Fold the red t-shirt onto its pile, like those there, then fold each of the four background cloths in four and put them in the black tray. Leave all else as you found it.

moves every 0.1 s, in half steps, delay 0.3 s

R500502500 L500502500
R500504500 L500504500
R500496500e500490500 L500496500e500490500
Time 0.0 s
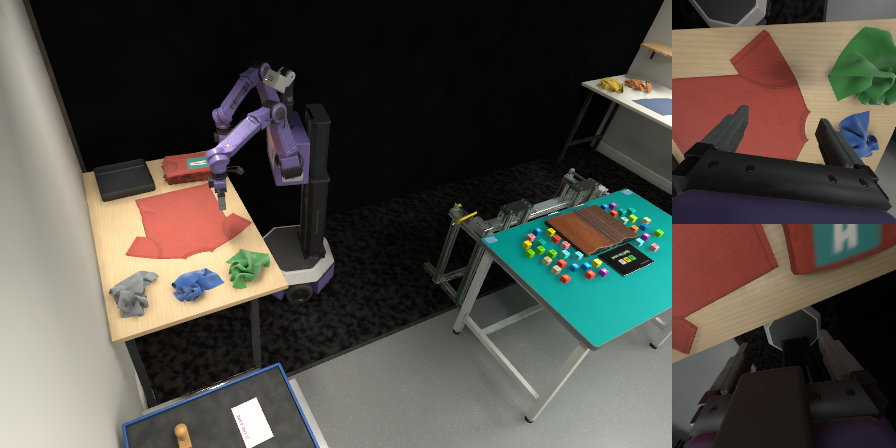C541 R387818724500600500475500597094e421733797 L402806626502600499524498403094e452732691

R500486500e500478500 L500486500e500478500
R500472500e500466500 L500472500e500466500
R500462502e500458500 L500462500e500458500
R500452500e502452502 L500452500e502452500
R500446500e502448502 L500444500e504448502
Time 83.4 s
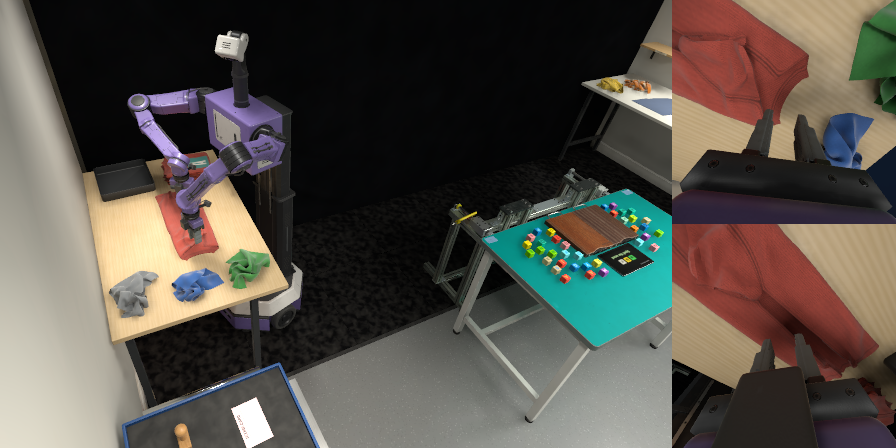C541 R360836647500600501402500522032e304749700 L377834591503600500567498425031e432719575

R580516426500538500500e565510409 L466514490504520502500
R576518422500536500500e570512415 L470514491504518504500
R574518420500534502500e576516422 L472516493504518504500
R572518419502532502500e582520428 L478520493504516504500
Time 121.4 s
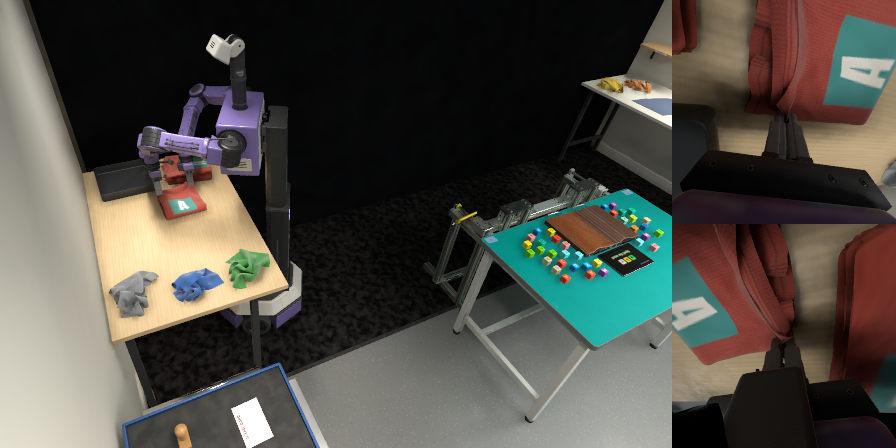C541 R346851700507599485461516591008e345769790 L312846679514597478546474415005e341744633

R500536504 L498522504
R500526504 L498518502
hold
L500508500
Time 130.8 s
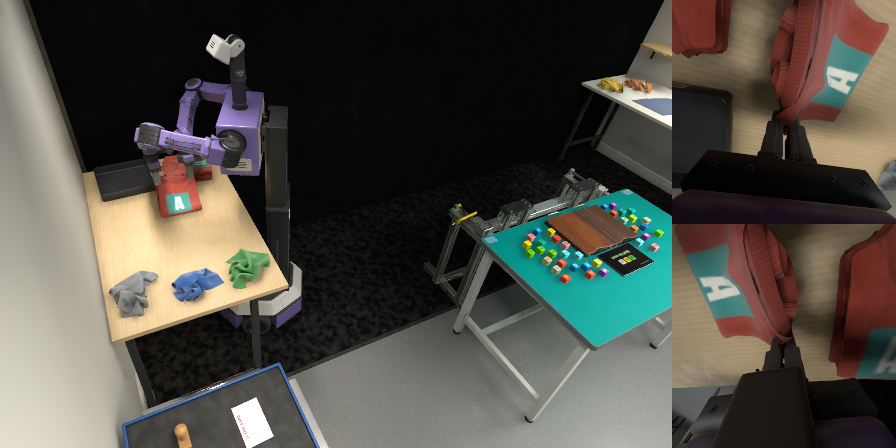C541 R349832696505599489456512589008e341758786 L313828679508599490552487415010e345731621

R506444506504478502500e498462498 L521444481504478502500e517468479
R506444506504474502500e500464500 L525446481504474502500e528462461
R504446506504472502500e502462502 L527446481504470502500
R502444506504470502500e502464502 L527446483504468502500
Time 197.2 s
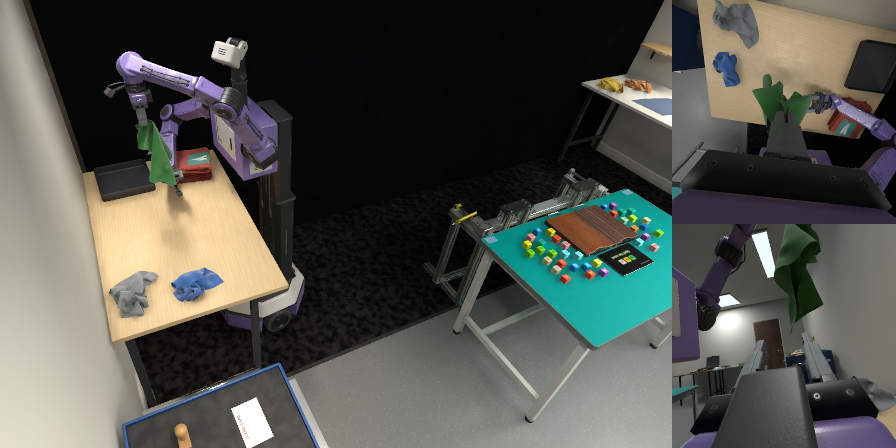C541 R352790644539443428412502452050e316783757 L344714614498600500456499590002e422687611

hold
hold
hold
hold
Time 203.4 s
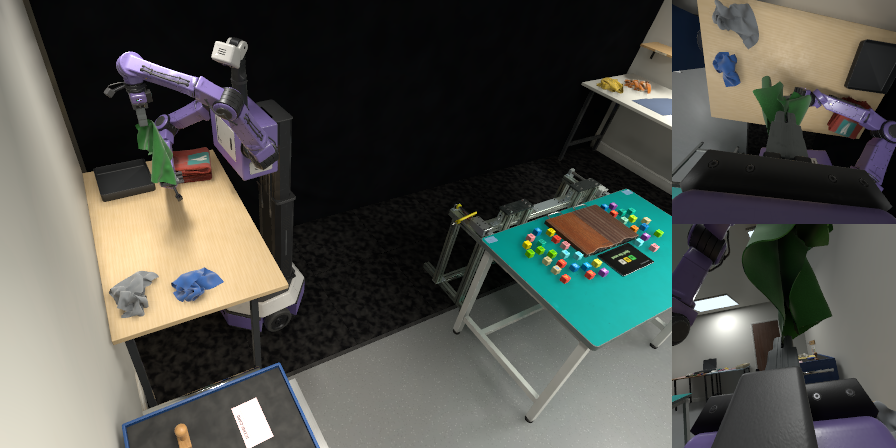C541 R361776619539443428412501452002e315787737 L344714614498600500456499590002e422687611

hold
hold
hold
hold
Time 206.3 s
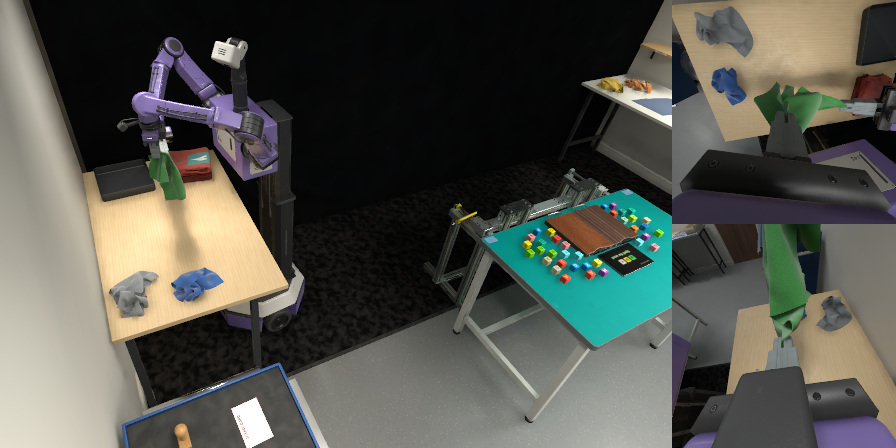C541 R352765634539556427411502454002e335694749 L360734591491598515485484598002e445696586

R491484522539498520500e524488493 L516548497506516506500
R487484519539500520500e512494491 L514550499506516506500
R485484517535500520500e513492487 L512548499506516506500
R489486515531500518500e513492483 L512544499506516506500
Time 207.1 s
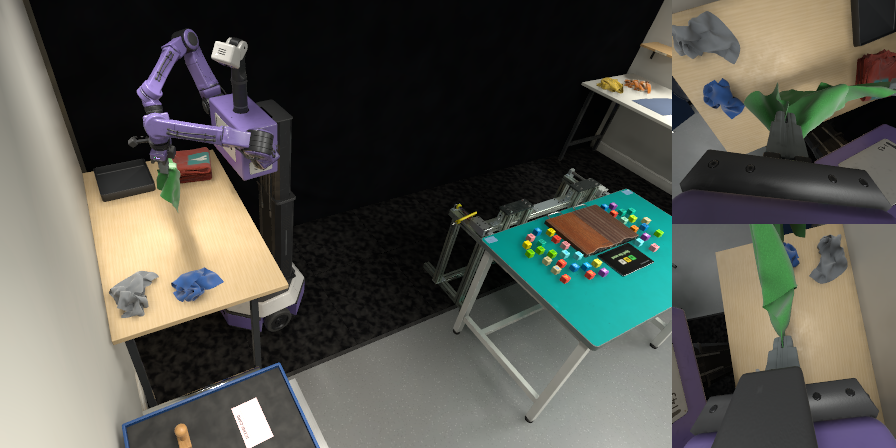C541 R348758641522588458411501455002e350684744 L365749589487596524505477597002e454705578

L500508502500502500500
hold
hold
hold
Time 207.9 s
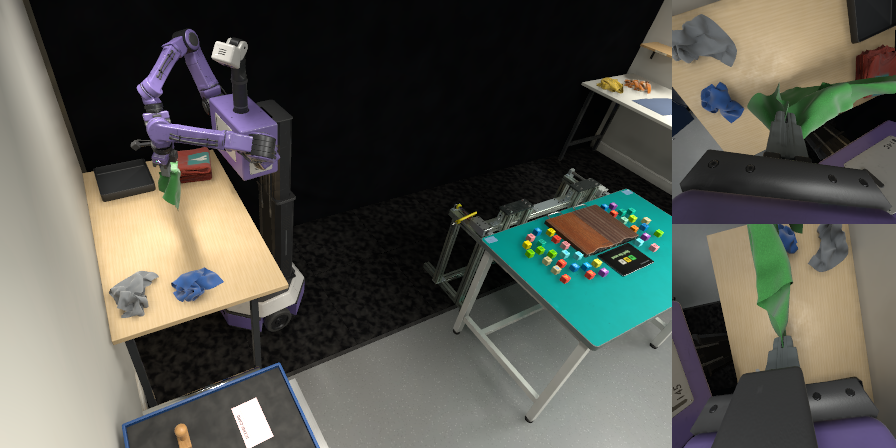C541 R347757642520591463411501455002e350684742 L366750589486596525508476597002e455707577

hold
hold
L502510496502504502540
L504514490506508506540
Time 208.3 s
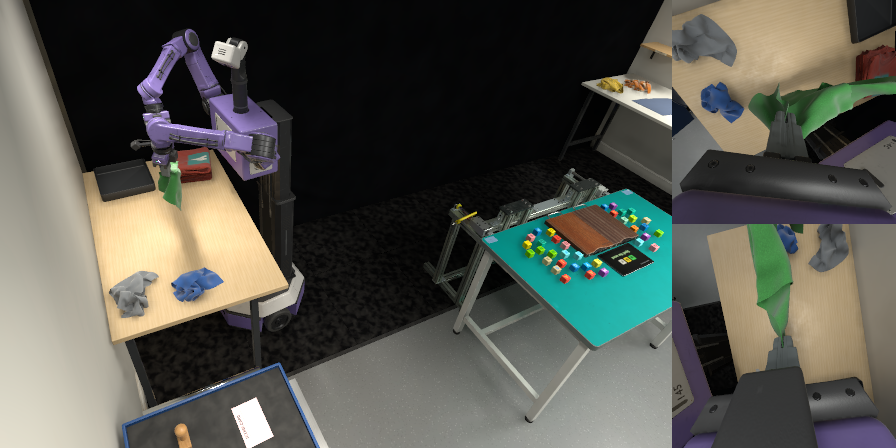C541 R348757642520591463411501455002e350684742 L366750589486596525508476597002e455707577

L507520486511514511539
L509526482515518515500
L511532479517524519500
L511534477519526523500
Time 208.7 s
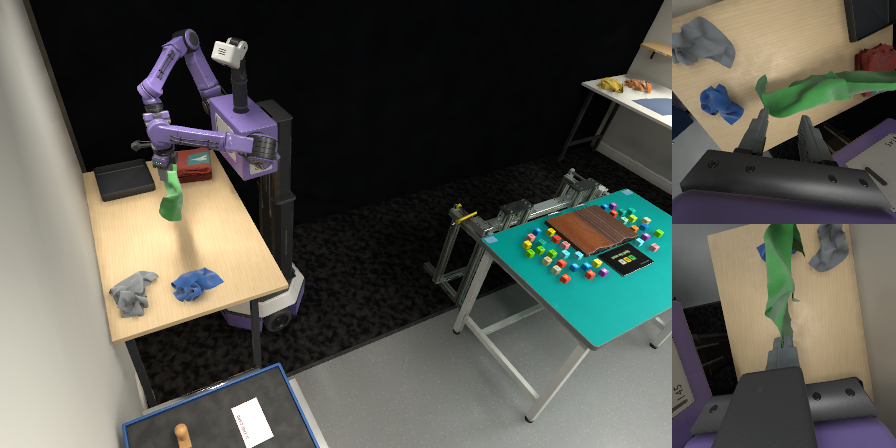C541 R347757642520591462411501455002e350684742 L366752587485595528513474596059e456709575

L513536477519526525500
L513538477521526527500
L511542479519526529500
L509544482519526529500
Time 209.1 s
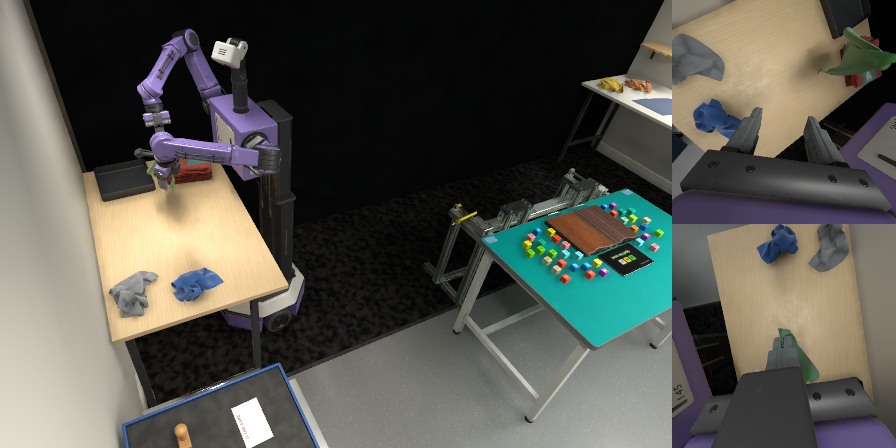C541 R348757642520591463411501455002e350684742 L368757583478588541530466589059e462718571

L507546486518524531500
L504546490518524531500
L502546494516522533500
L502548498516522533500
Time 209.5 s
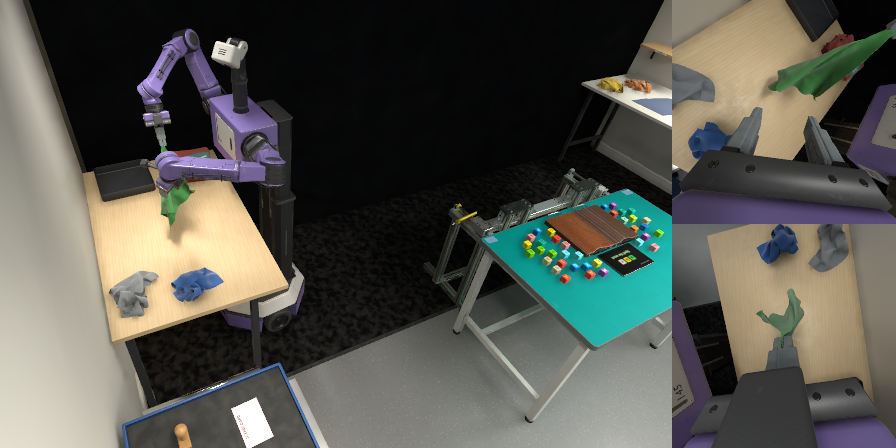C541 R348757642520591463411501455002e350684742 L370764580471578555550463578059e467728568

L502550500514520533500
L502554500514518535500
L500556500514518535500
L500560498516518537500
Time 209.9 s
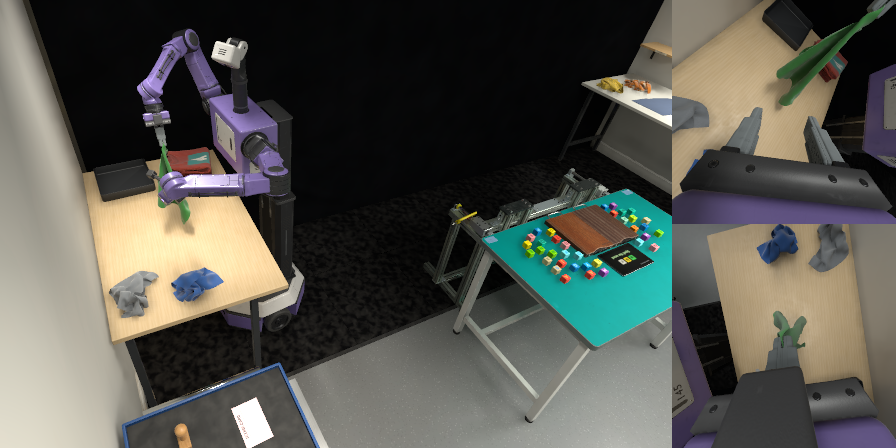C541 R348757642520591463411501455002e350684742 L370772579465565567567467566059e469735566

L500560500514516537500
L500562500514514537500
L500558502512512535500
L500556502510510531500
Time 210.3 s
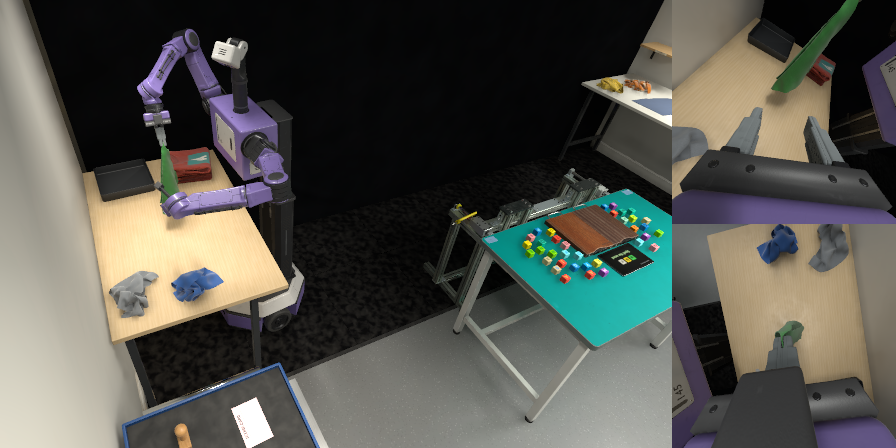C541 R348757642520591463411501455002e351684742 L370781579461550577580478556059e470741565

L500546500509508526500
L500538500507506520500
L500524500
hold
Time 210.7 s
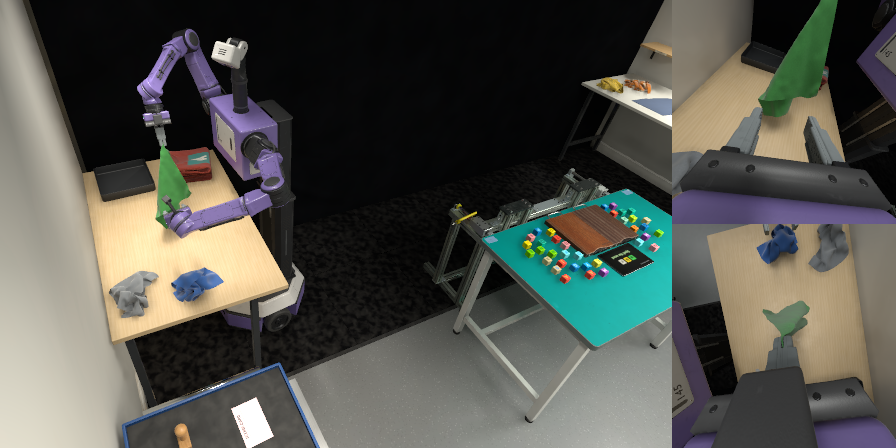C541 R348757642520591463411501455002e351684742 L369790579458536583587490549059e468744564

hold
hold
hold
hold
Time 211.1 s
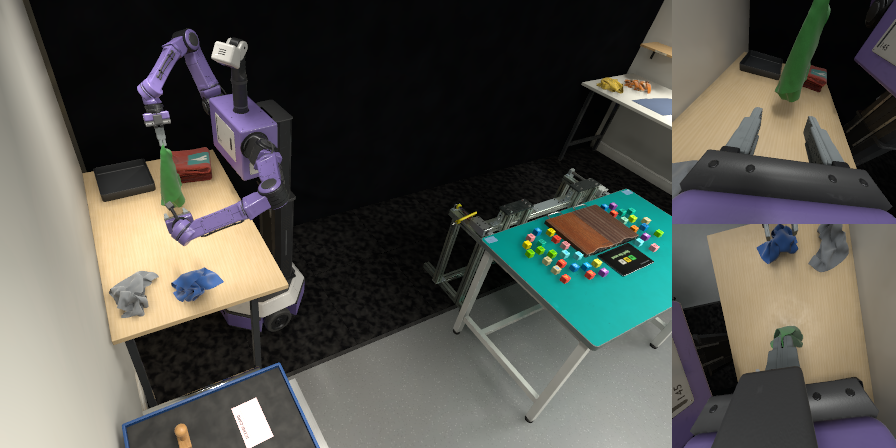C541 R348757642520591463411501455002e350684742 L369793579457533584588494547059e467745564

hold
hold
hold
hold
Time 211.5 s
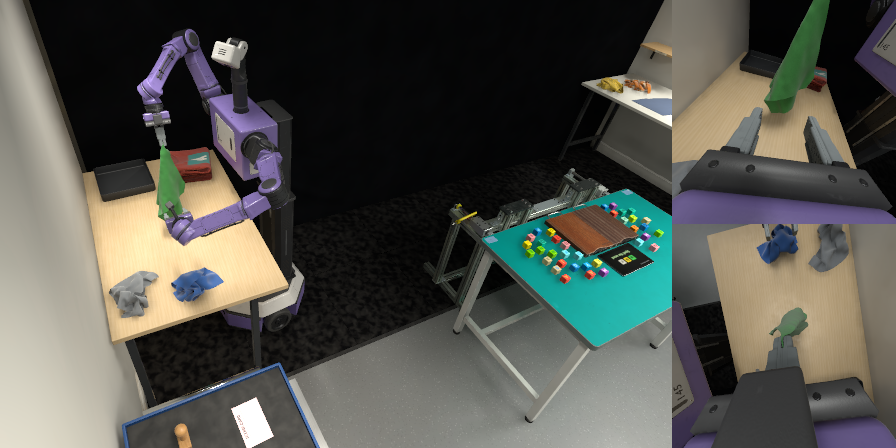C541 R348757642520591463411501455002e350684742 L369793579457533584588494547059e467745564

hold
hold
hold
hold
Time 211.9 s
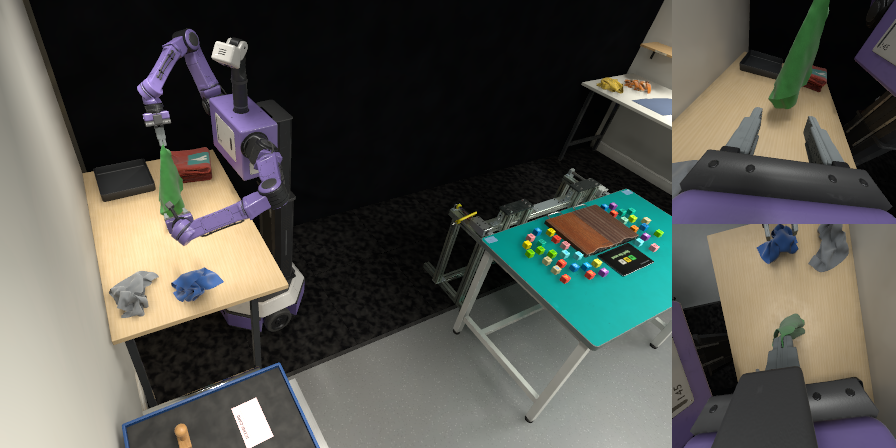C541 R348757642520591463411501455002e350684742 L369793579457533584588494547059e467745564

hold
hold
hold
hold
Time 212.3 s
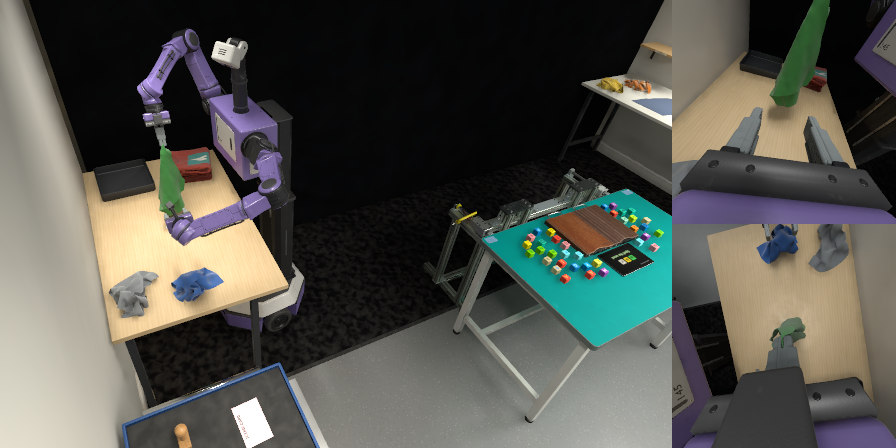C541 R348757642520591463411501455002e350684742 L369793579457533584588494547059e467745564

hold
hold
hold
hold
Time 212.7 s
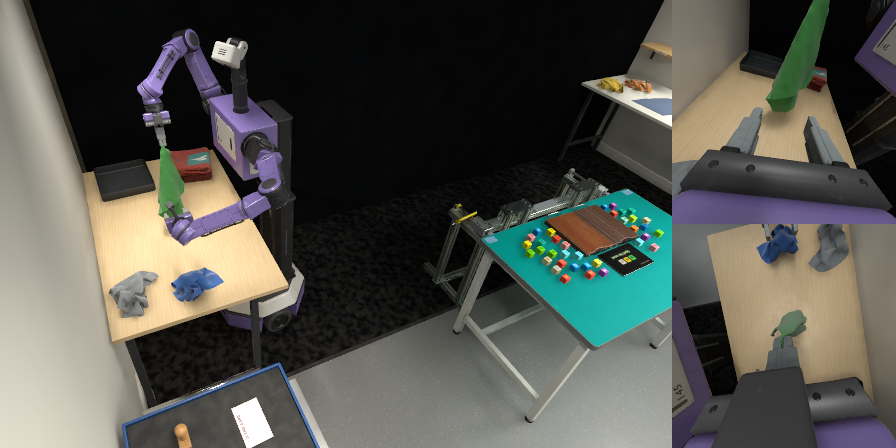C541 R348757642520591463411501455002e350684742 L369793579457533584588494547059e467745564

hold
hold
hold
hold
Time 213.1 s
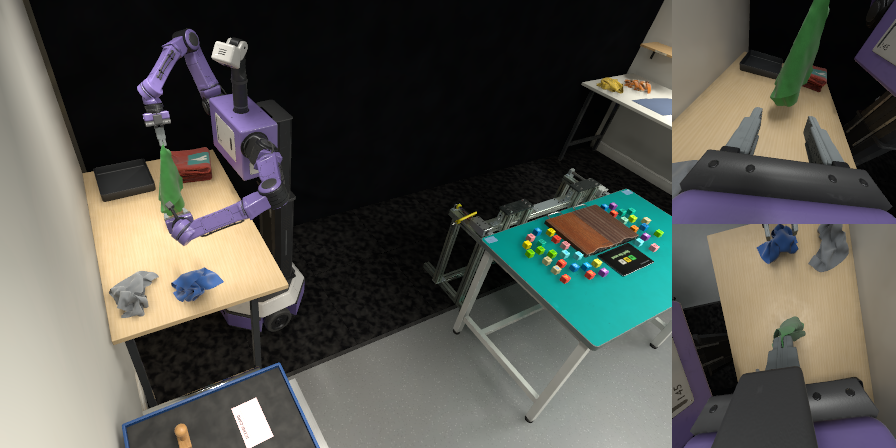C541 R348757642520591463411501455002e350684742 L369793579457533584588494547059e467745564

hold
hold
hold
hold
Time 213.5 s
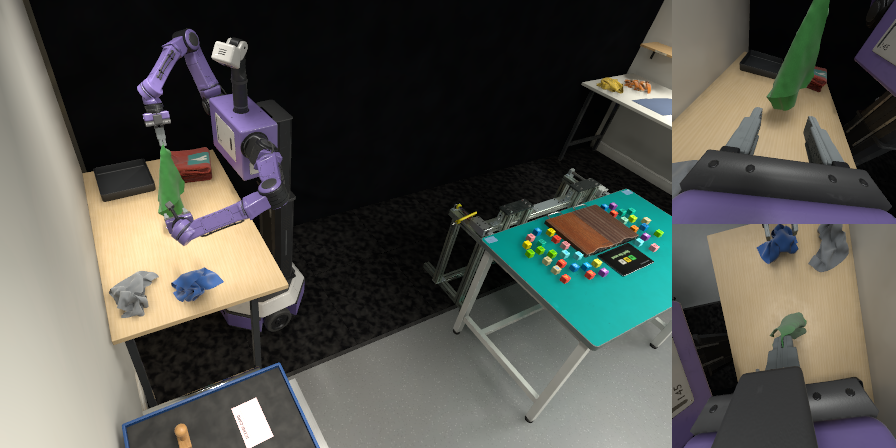C541 R348757642520591463411501455002e350684742 L369793579457533584588494547059e467745564

hold
hold
hold
hold
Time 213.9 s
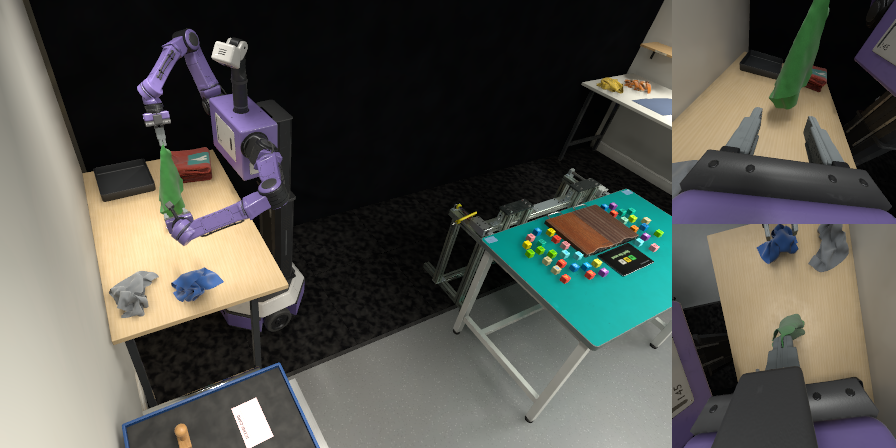C541 R348757642520591463411501455002e350684742 L369793579457533584588494547059e467745564

hold
hold
hold
hold
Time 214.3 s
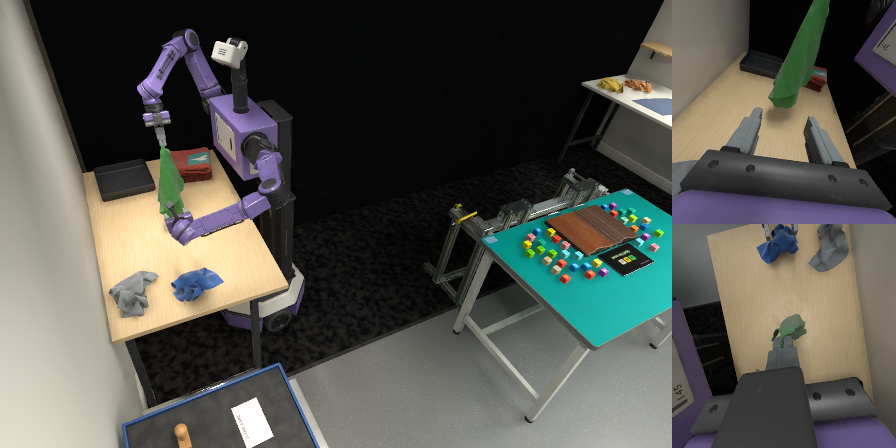C541 R348757642520591463411501455002e350684742 L369793579457533584588494547059e467745564

hold
hold
hold
R500506500502506500500e500500500
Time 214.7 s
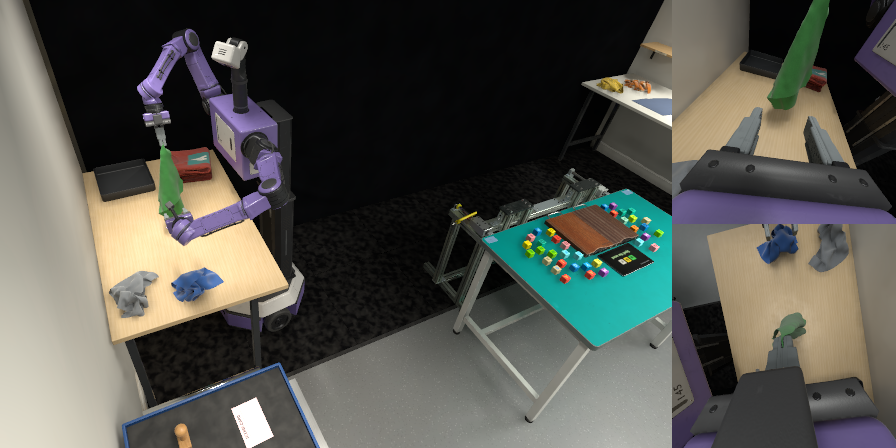C541 R348757642520591463411501455002e350684742 L369793579457533584588494547059e467745564

R502506500504512500500e500500500
R502506498506520502500e500500500
R504506498508526502500e502498500
R504506500508534504500e502498500
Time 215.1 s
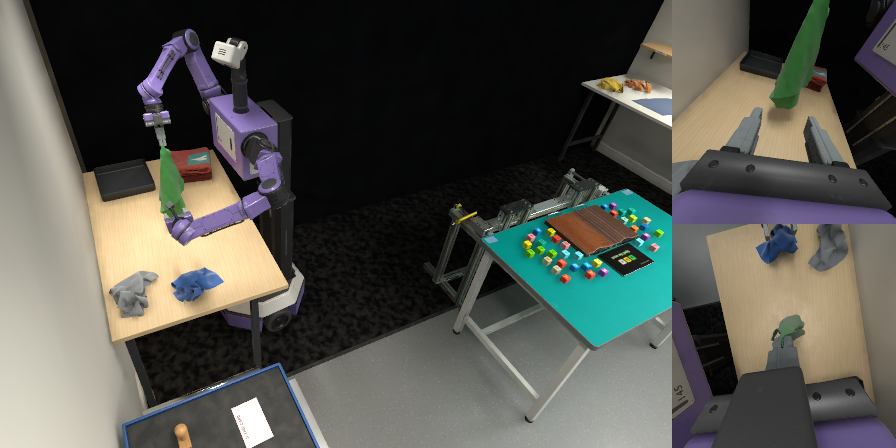C541 R348757642519591463409501458002e350684742 L369793579457533584588494547059e467745564

R504506500508538504500e504498500
R504504500508542504500e504498498
R504504498506542502500e506498494
R504504498506542502500e508496492
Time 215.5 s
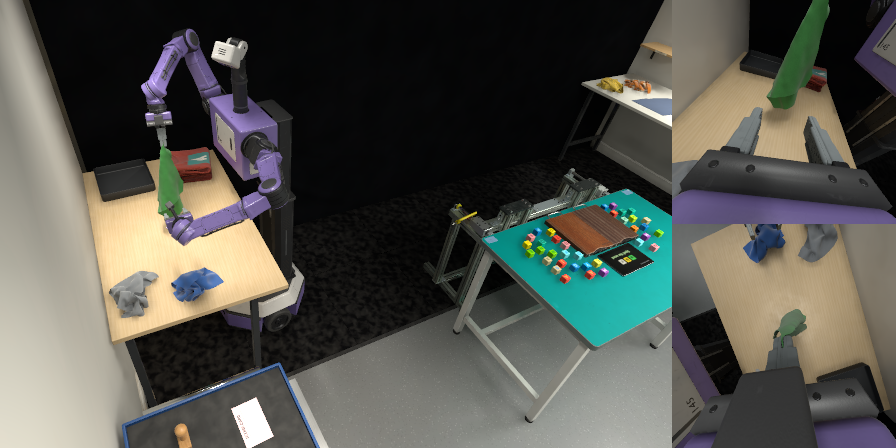C541 R348757641510593465403501475002e351684742 L369793579457533584588494547059e467745564

R504506498506542502500e508496490
R504506500506540500500e508496490
R504506500504540500500e509496488
R504504500504540500500e509496488
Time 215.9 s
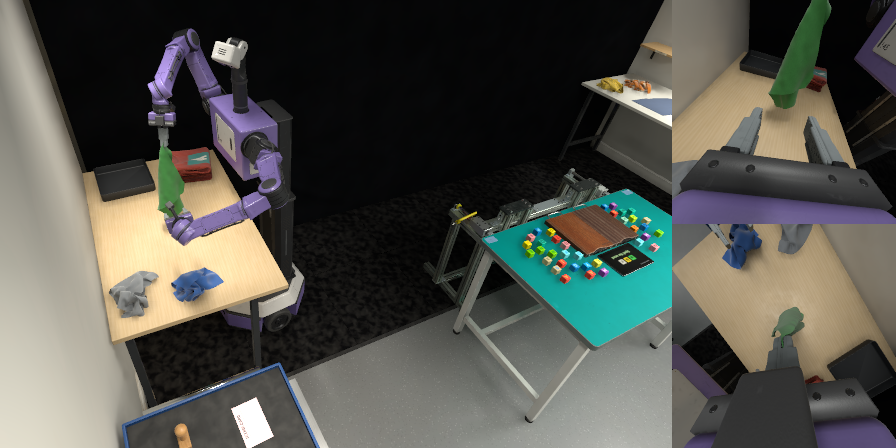C541 R349757641500594467400500501002e352683741 L369793579457533584588494547059e467745564

R504504500504540498500e511496487
R504504498504540498500e511496485
R504504498504540496500e511496485
R504504498504540496500e511496485
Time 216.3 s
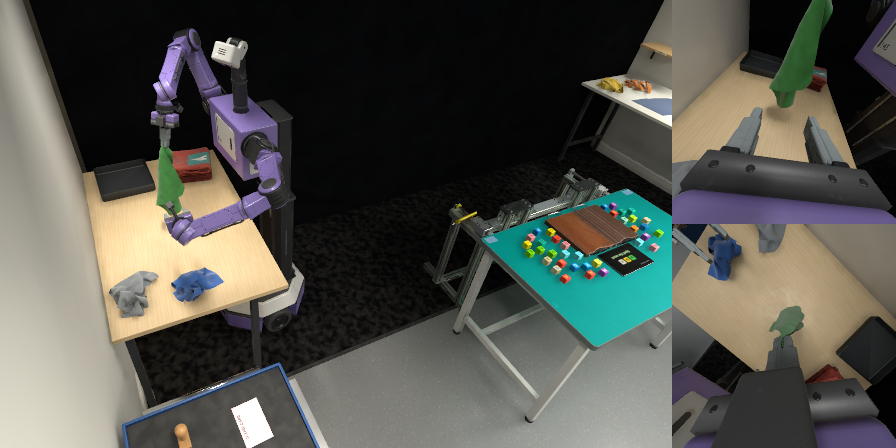C541 R349757640492595471403500525002e354683739 L369793579457533584588494547059e467745564

R504506500504540496500e511496485
R504506500502540496500 L500506500
R504504498502540496500e513496483
R504504498502540494500
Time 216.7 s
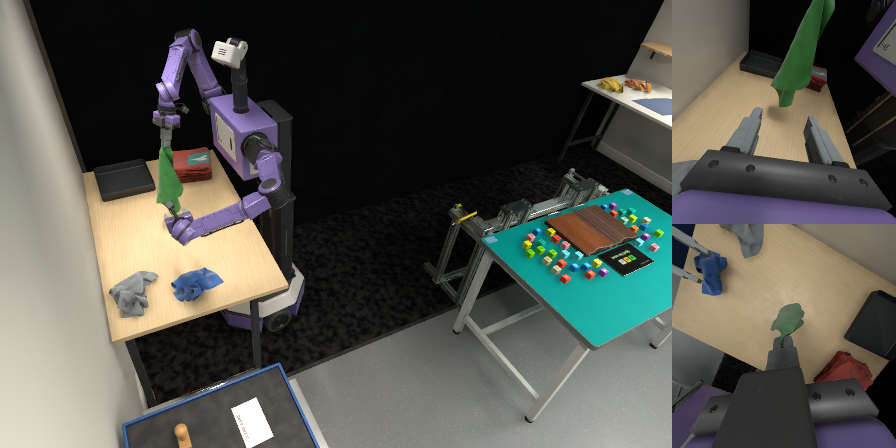C541 R349757640488596476412501548002e355682736 L369793579457533584588494547059e467745564

R504504498504540494500e507498482
R502504500504540494500e509498482
R502504500502540496500e509498482
R502506500502540496500e511498483
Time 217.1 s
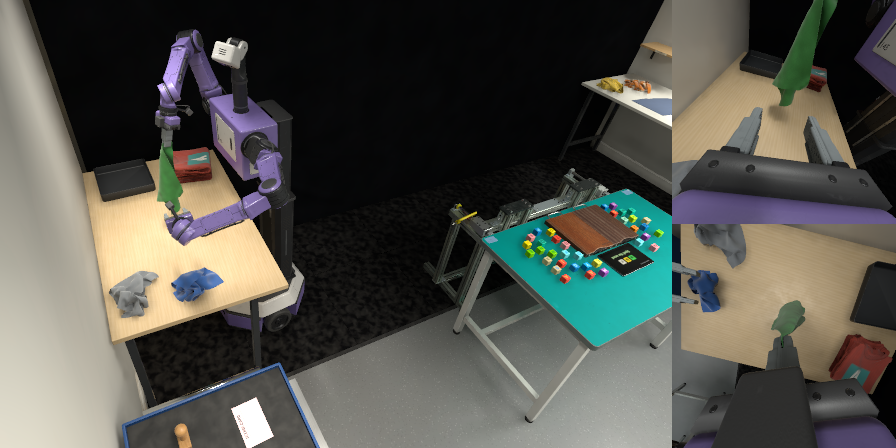C541 R350757639485597481427502568002e358681733 L369793579457533584588494547059e467745564

R504506500502540496500
R504506498502540496500e511498481
R504504500504540496500e503500482
R504504498504542494500e493504482
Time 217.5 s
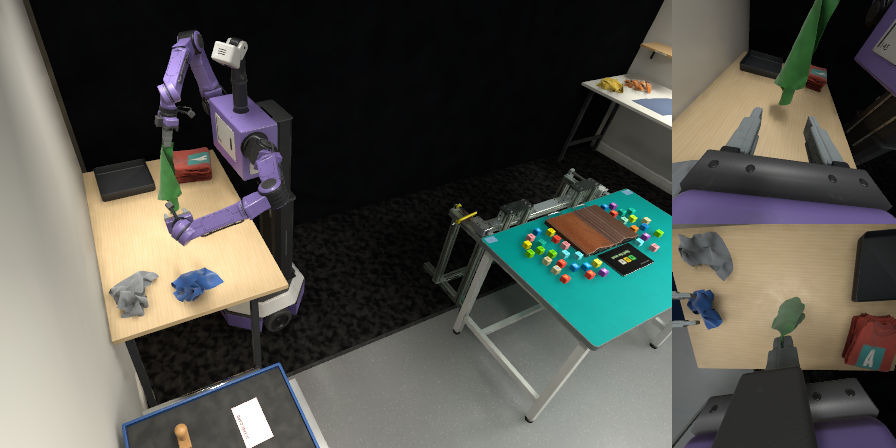C541 R350757639484598486445503584002e360681730 L369793579457533584588494547059e467745564

R502504498504542494500e491506482
R502504498504538494500e487506481
R502504500504534494500e485506483
R502506500502528496500e485506487
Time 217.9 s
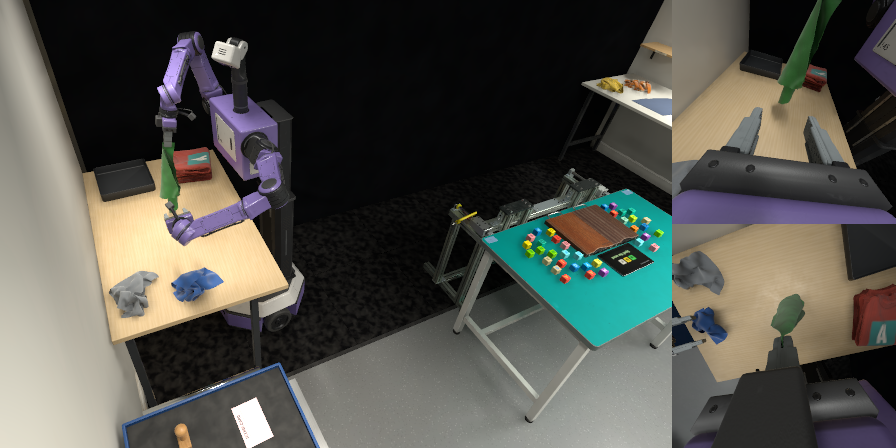C541 R350756639484598492468502595002e360681727 L369793579457533584588494547059e467745564

R502506500502522498500
R502506500
hold
hold
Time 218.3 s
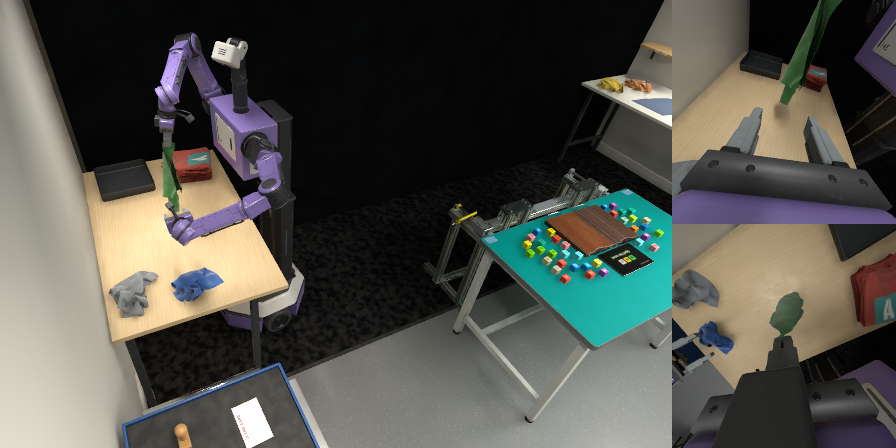C541 R350756639486599497486501599002e357682724 L369793579457533584588494547059e467745564

hold
hold
hold
hold
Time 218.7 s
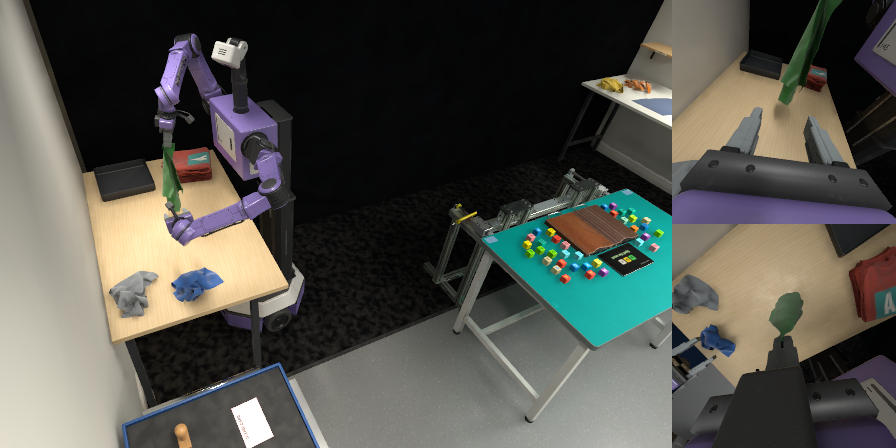C541 R350756639486599498488501599002e358682724 L369793579457533584588494547059e467745564

hold
hold
hold
hold
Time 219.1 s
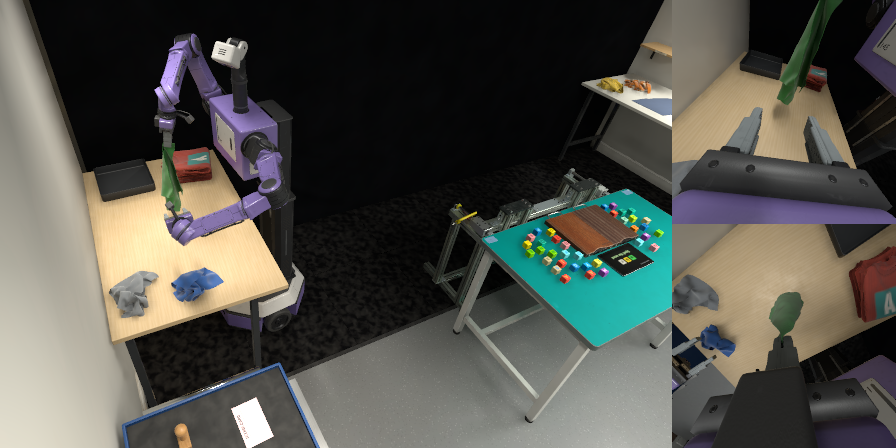C541 R350756639486599498488501599002e358682724 L369793579457533584588494547059e467745564

R498506502
hold
hold
hold
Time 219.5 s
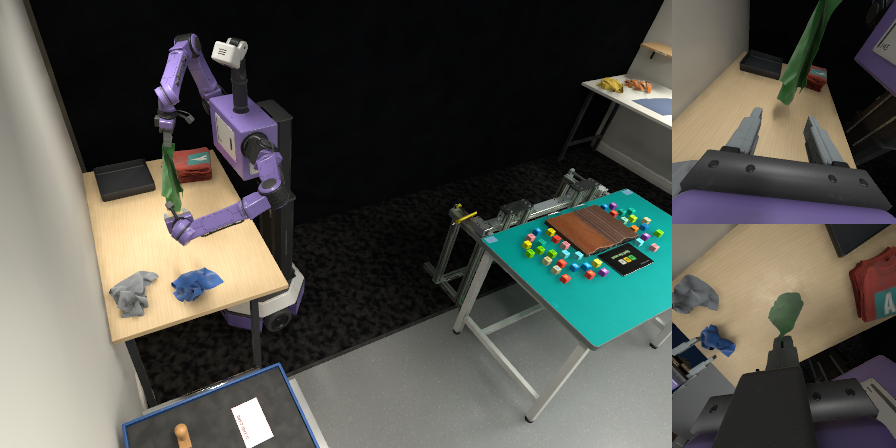C541 R350756639486599498488501599002e358682724 L369793579457533584588494547059e467745564

hold
hold
hold
hold
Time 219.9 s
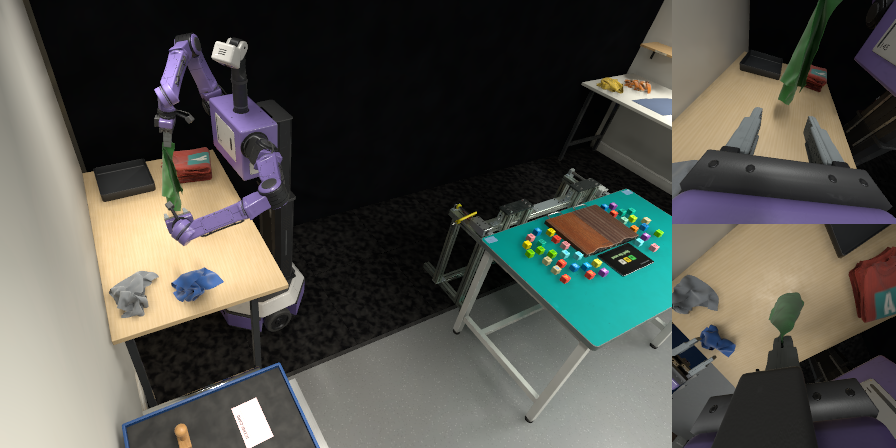C541 R350756639486599498488501599002e358682724 L369793579457533584588494547059e467745564

hold
hold
hold
hold
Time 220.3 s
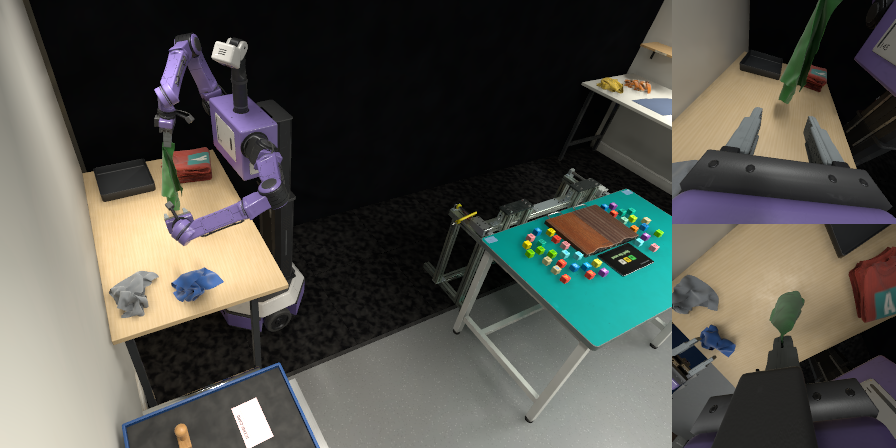C541 R350756639486599498488501599002e358682724 L369793579457533584588494547059e467745564

hold
hold
hold
hold
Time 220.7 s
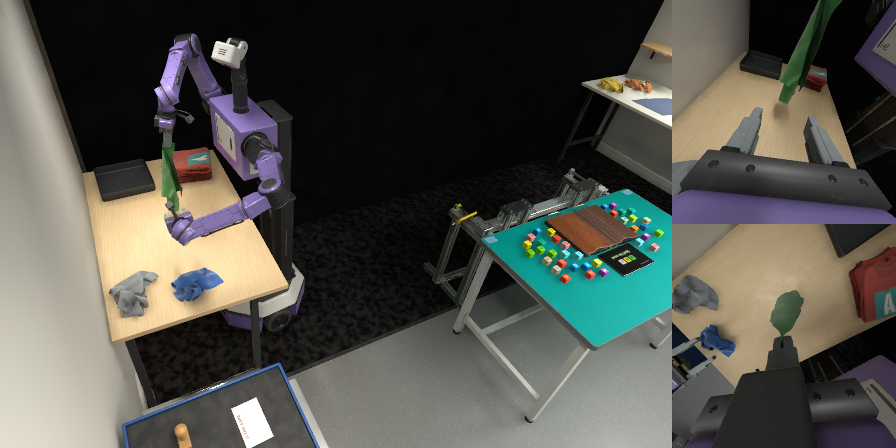C541 R350756639486599498488501599002e358682724 L369793579457533584588494547059e467745564

L497508512500496502492
L495512524498490504500
L494516542498484506500
L493518556498478506500
L490524572498474506500
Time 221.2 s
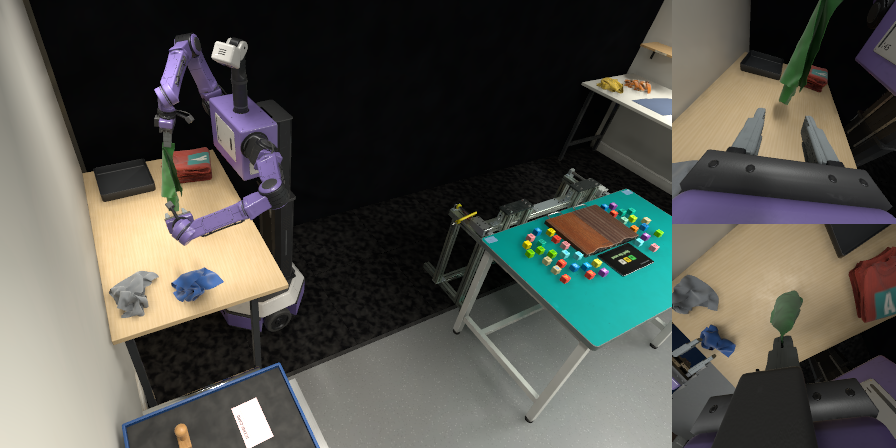C541 R350756639486599498488501599002e358682724 L369793581455533583587495549051e468746564

L488528582496470508500
L484530585496468508503
L482530587498466508500
L482532589500464506496
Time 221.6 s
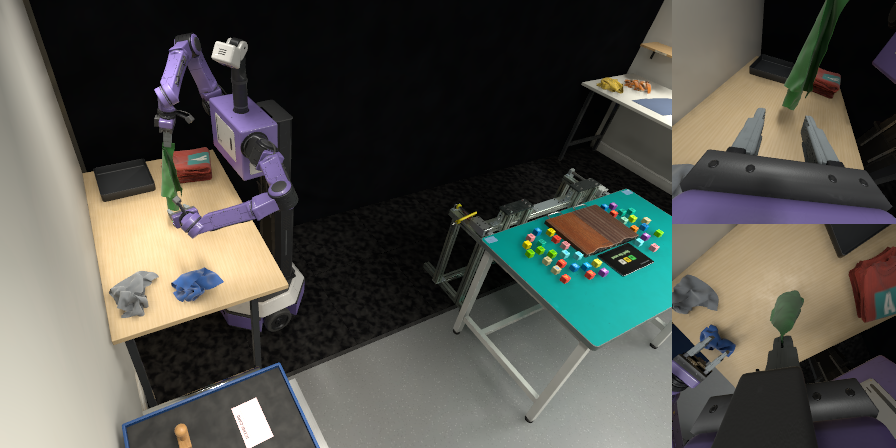C541 R350756639486599498488501599002e358682724 L368796592442532575579499561051e477750567

L482532587500464504500
L487526569500470502500
L490520550500478500500
L490518536502486500500
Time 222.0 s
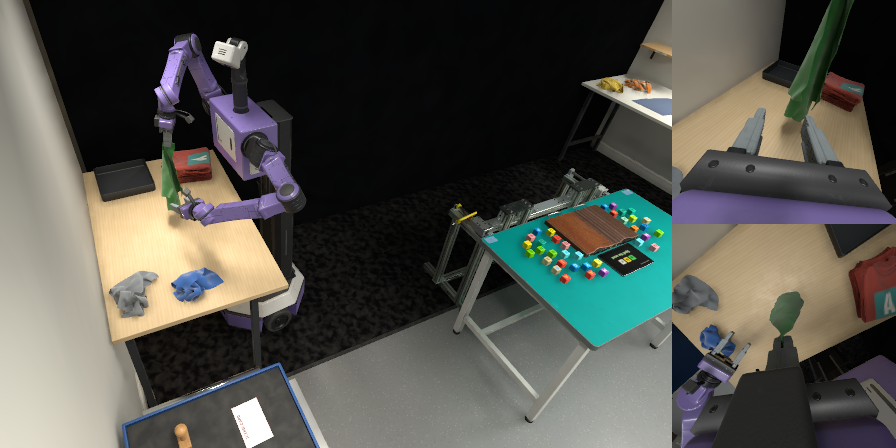C541 R350756639486599498488501599002e358682724 L365801608427530561564503576050e482754570

L490518532502490500500
L490518532502490500500
L484518535500492500500
L470522545500494500500
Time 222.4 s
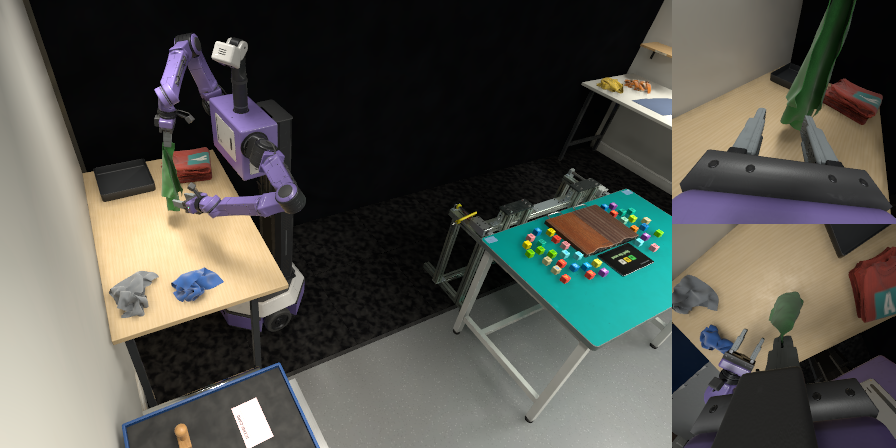C541 R350756639486599498488501599002e358682724 L363803615420530553556502583050e481754569

L453524550
L442524543
L440522533
L447520521e427516484
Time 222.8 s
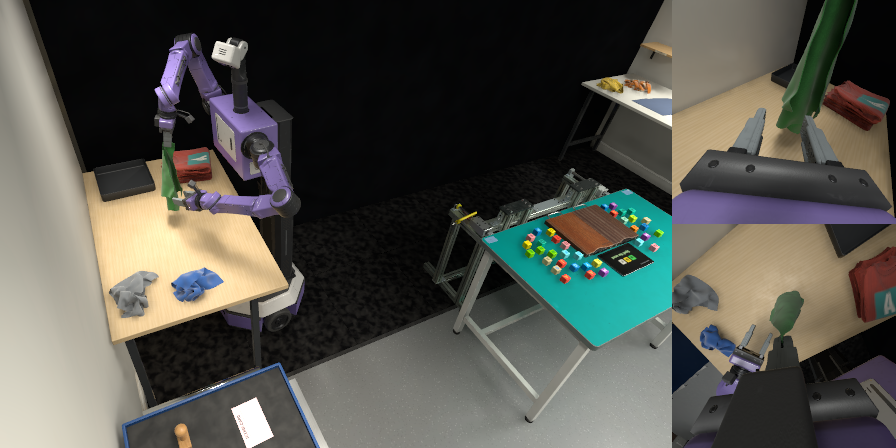C541 R350756639486599498488501599002e358682724 L359806623419530550553502585050e474759566

L461516514e446508489
Re490502500 L478510507e468500494
Le488500497
hold
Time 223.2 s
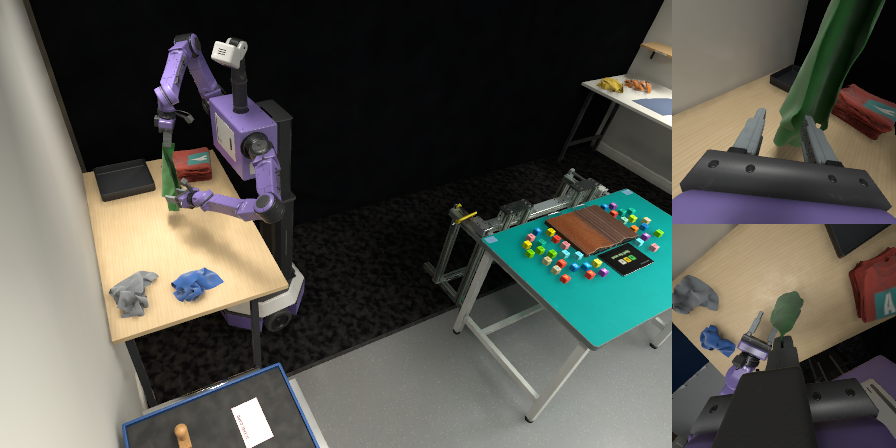C541 R350756639486599498488501599002e358682724 L349808628418530550552502585050e461763563

hold
hold
hold
hold
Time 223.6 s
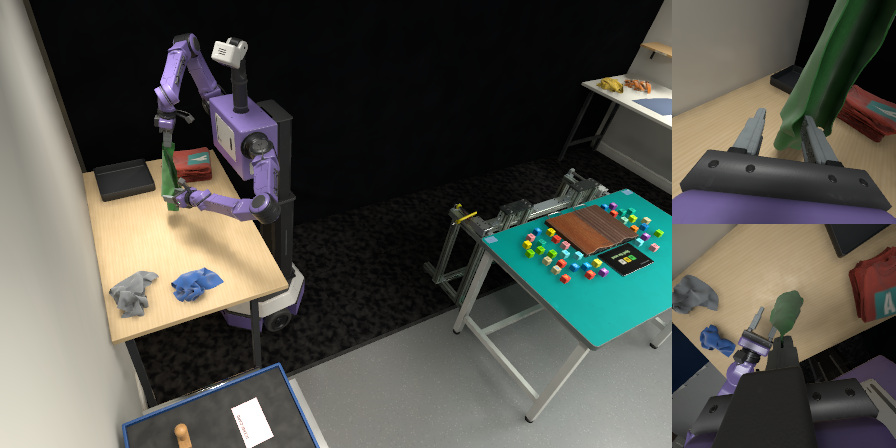C541 R350756639486599498488501599002e357682724 L348808628418530549552502585050e459763563

hold
hold
hold
L500506500500500502460
L500506500500500502460
L500506500500500500460
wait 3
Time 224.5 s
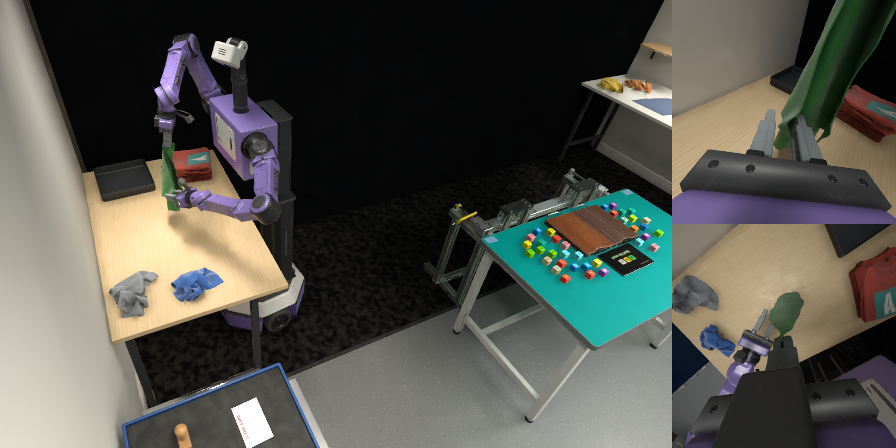C541 R350756639486599498488501599002e356682724 L348809628418529549552502585004e459763563

hold
hold
R498506502500496500500 L502504496
R496506504500490500500e476506509 L504504494498502498500
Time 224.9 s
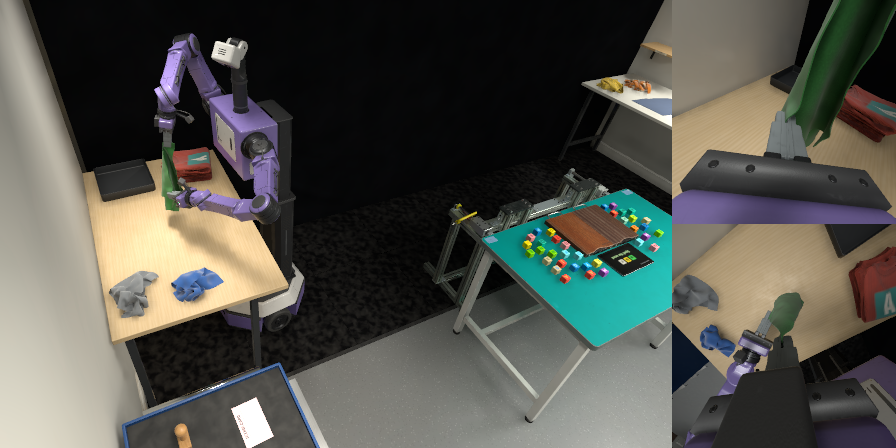C541 R350756639486599498488501599002e357682724 L348808628418530549552502585002e459763563

R492506506498480500500e455514514 L504502490496506494500
R488506507498474500500e441520519 L505500488496508492500
R481508511498468500500e437526523 L505498484495510490500
R479508513498464502500e441526525 L507496482493512488500
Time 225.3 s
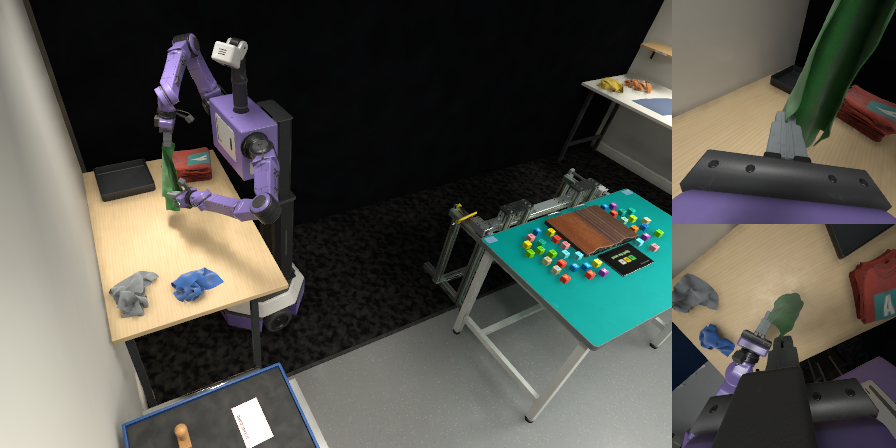C541 R350756639486599497484501599002e353683726 L349808627419531550553502585002e459761563

R481510513498460502500 L505494482491512488500
R481510513498460502500 L505492480491512486500
R481512515498460502500 L503492480489510485500e482430503
R479514515498460502500 L503490480489510485500e484432507
